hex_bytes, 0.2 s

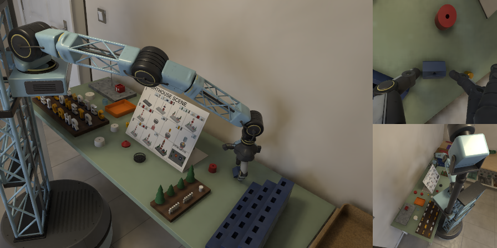R 319 915 1080, 0 99 14, 2 -14 99, 70, tips 0 -48 176, 30 125 156, 0 46 178, -30 123 158. Base. Camera 951, 4 54 84, 100 -8 0

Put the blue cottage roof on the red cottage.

8037ED85E8008008009A28008148008007E681A8007DF8008007E980A800800800
